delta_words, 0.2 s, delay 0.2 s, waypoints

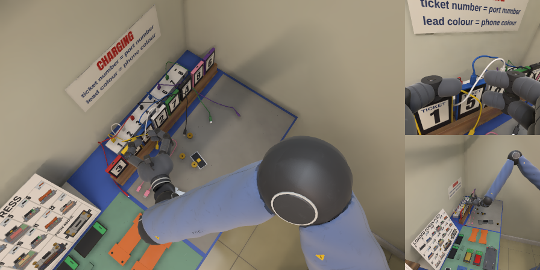R -188 844 313, -37 28 88, 91 -6 41, 27, tips 0 -25 159, 15 24 160, -15 24 160. Base. Camera 1880, 1 94 35, 100 -1 0

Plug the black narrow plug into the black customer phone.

R right 1 up 1 near 2 tipnear 1t500500500i500500500m500500500 B500500499
